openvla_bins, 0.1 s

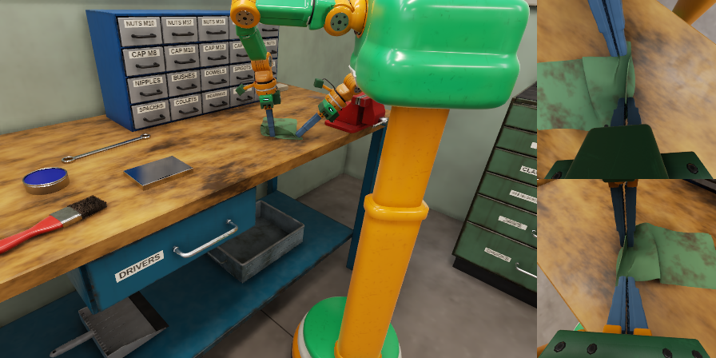R 104 -153 1118, -71 62 35, 6 -43 90, 2. L 13 -155 1117, 14 83 53, -7 54 -84, 3. Camera 1293, 4 -88 -48

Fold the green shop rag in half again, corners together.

129 123 126 129 130 128 10 128 122 126 125 130 128 0
